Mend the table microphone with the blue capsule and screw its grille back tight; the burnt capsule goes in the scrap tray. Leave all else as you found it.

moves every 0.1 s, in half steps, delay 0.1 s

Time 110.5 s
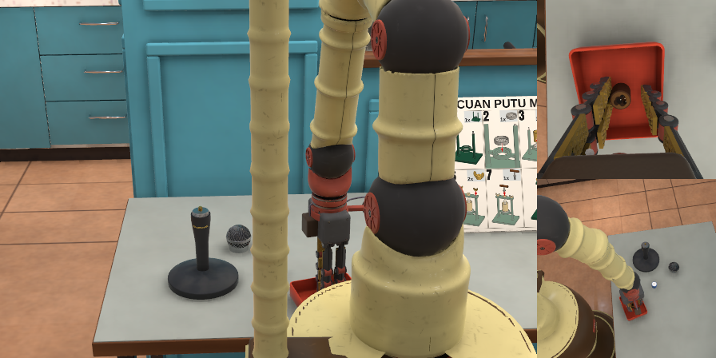C524 R532702577498600503475497597038e540536541

R502472499500504500500
R502462499501506502500
R501456497501506502500
R498450501500506500500
R494446506500506500506
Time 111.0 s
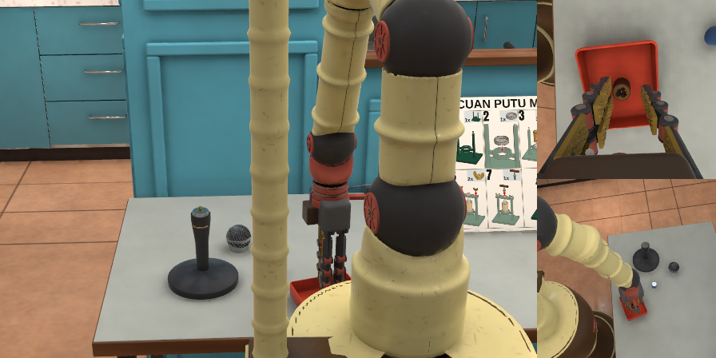C524 R532695577498600503478496598038e542532536

R486450517500508500500
R478462526500508500500
R469476538500508500500
R463488541500508500500
R461496540500508500500
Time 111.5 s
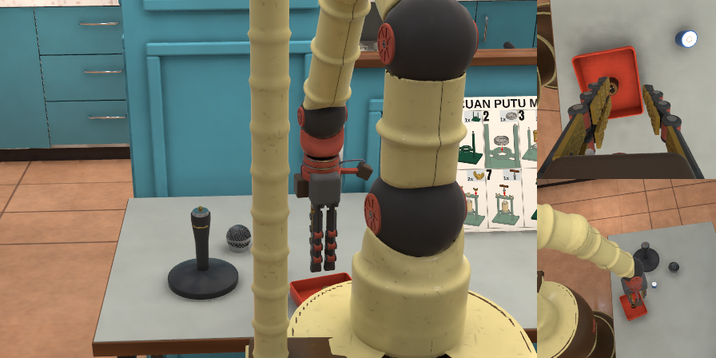C524 R526684584498600504486496599044e540528533

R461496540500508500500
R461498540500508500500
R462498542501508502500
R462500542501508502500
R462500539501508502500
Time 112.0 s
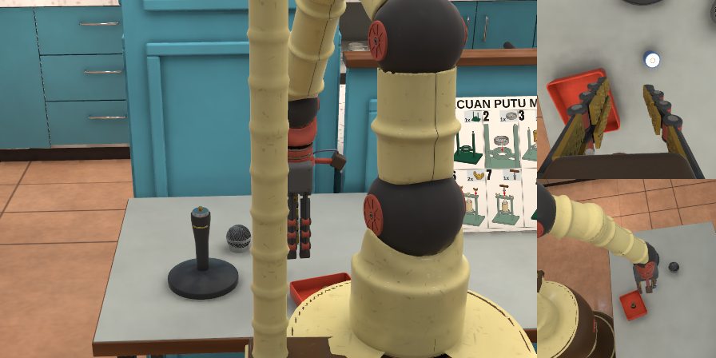C524 R515684595499600503493496600044e534531539

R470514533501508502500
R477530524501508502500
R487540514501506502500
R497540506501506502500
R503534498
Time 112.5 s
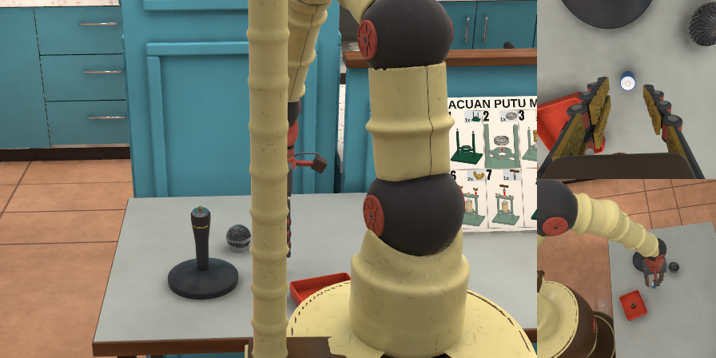C524 R508690602499600503499497600044e530537546

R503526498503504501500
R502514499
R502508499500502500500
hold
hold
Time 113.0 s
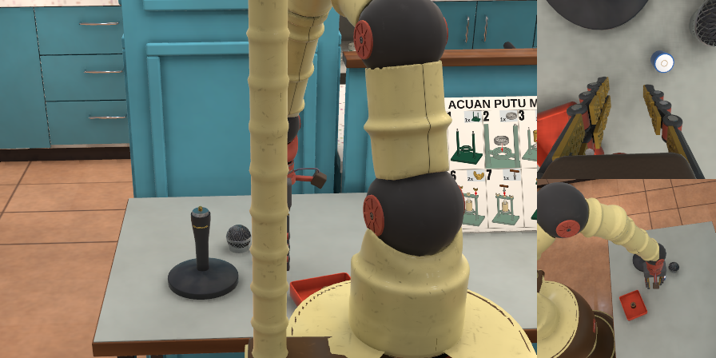C524 R509697603499600504502496600044e529541550

hold
hold
R502494499
R502490499
R500484500
R500478500
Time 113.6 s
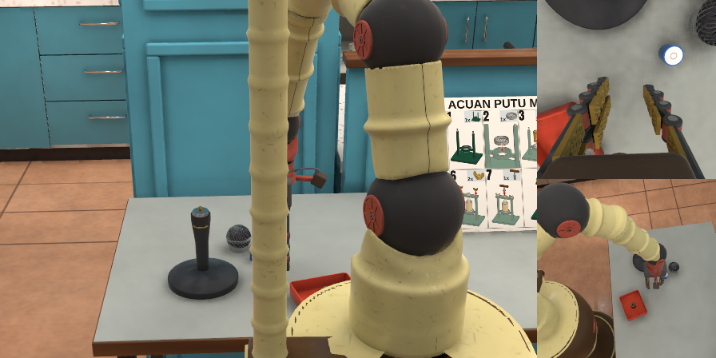C524 R509696603499600504503496600044e529541549

R500470500500508500500
R498466501500516500500
R496464505500522500500
R492466511500524500500
R487472518500526500500
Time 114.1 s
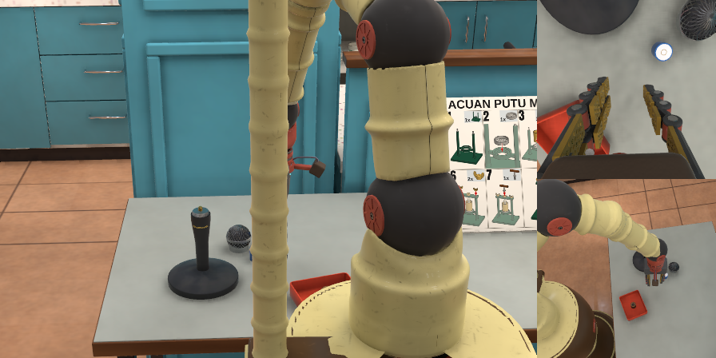C524 R507689604499600504514496599044e530537546

R483480523500526500500
R481488527500526500500
R477492529501524502500
R479496528501524502500
R479496528501526502500
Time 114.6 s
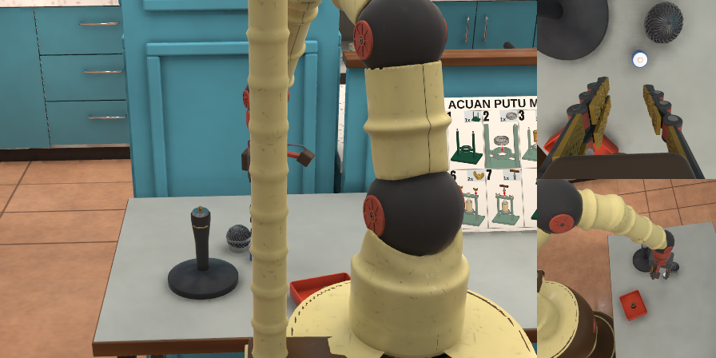C524 R503686610500600504535496594044e528538548

R481500527500526500500
R481506524500524500500
R488516516500518500500
R495524507501512502500
R499524503501506502500
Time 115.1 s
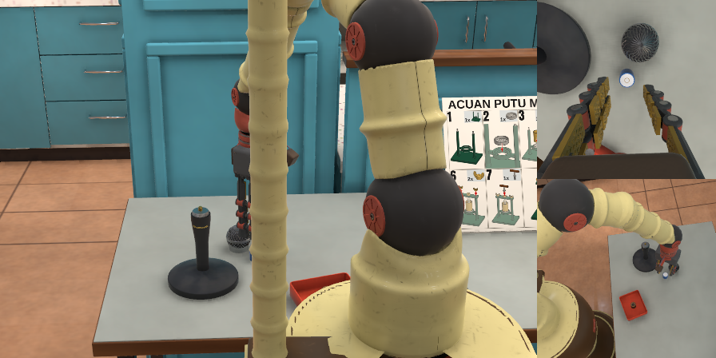C524 R497689617501600503555496584044e525543554

R502518499
R503512496
R503508496
hold
hold
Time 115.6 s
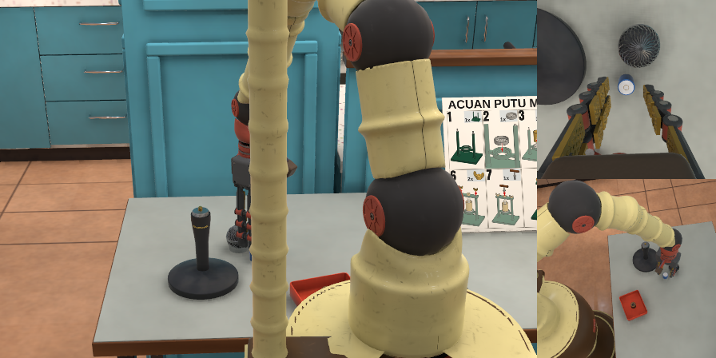C524 R497693618501600504556497583044e524545555

hold
R502502499
R502508499
R502516499
R502522499
R502524499
